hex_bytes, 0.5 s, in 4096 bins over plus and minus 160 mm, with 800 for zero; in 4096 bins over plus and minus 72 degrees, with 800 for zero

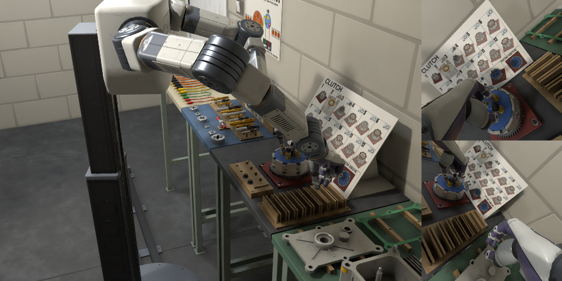R 292 725 1112, 0 100 0, 72 0 69, 10, tips 15 34 124, 23 59 125, 6 59 126, -10 40 66, -21 39 59. L 247 766 1402, 0 100 2, -96 1 -29, 11, tips 15 -28 125, 16 -66 125, 6 -43 73, -10 -40 64, -22 -40 57. Base. Camera 1746, -1 46 89, 100 2 0

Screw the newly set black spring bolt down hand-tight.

800800800800800800E528008008008008008008008008008008008008008008008007F8808806807168F777FE7B48007EB8367FF80080380F80480780D80A80D814800800800
